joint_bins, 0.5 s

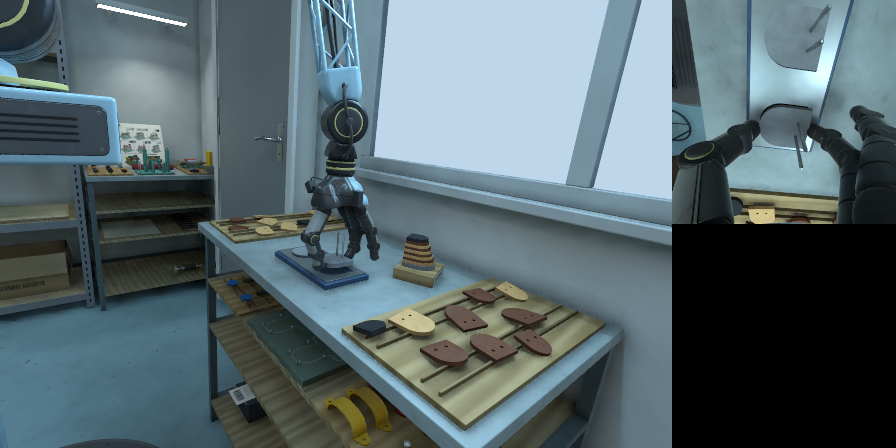R joints 2 43 -5 126 18 11 -29, 560 -54 48, 0 0 -100, 100 10 0, 61, tips 0 -44 176, 30 95 176, 0 41 178, -30 95 176. Torso joints 553. Base. Camera 134 -631 307, 57 78 -25, 81 -58 7

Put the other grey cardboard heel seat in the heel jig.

128 129 128 128 129 127 127 78 128 128 128 128 128 128 128 128 128 128 128 128 128 128 128 128
